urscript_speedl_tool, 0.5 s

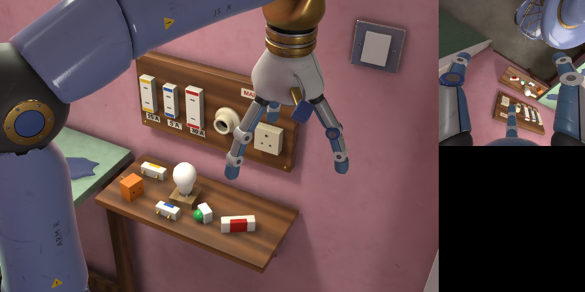R 83 433 577, 0 100 0, -90 0 43, 142, tips 0 -82 147, 71 41 147, -71 41 147. Camera 1672, 0 60 80, 100 0 0

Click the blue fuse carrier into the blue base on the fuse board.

speedl(in_tool([-0.027, 0.048, 0.043, 0.09, -0.09, -0.24]), a=5)
rq_move(31)
set_thumb([0.000, 0.026, 0.000])
set_index([-0.021, -0.013, 0.000])
set_middle([0.021, -0.013, 0.000])
